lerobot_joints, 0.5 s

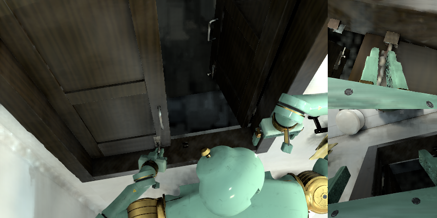R joints 121 53 -78 141 -92 121 -129, 225 -191 1328, 0 0 -100, 0 100 0, 110. L joints -5 48 -37 124 12 -46 61, 379 185 979, 73 -34 -60, 33 93 -14, 13. Torso joints 490. Camera -138 159 2324, 47 -2 -88, -15 -99 -6
{"right_j1.pos": 121.1, "right_j2.pos": 53.3, "right_j3.pos": -77.6, "right_j4.pos": 140.7, "right_j5.pos": -92.4, "right_j6.pos": 121.0, "right_j7.pos": -129.3, "right_grip.pos": 100, "left_j1.pos": -4.8, "left_j2.pos": 48.0, "left_j3.pos": -37.3, "left_j4.pos": 124.3, "left_j5.pos": 12.2, "left_j6.pos": -45.6, "left_j7.pos": 61.3, "left_grip.pos": 12, "t1.pos": 490.4}

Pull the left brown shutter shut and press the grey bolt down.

{"right_j1.pos": 121.1, "right_j2.pos": 53.3, "right_j3.pos": -77.6, "right_j4.pos": 140.6, "right_j5.pos": -92.4, "right_j6.pos": 121.0, "right_j7.pos": -129.4, "right_grip.pos": 100, "left_j1.pos": -4.9, "left_j2.pos": 48.2, "left_j3.pos": -37.8, "left_j4.pos": 123.7, "left_j5.pos": 12.5, "left_j6.pos": -44.8, "left_j7.pos": 60.8, "left_grip.pos": 33, "t1.pos": 490.1}
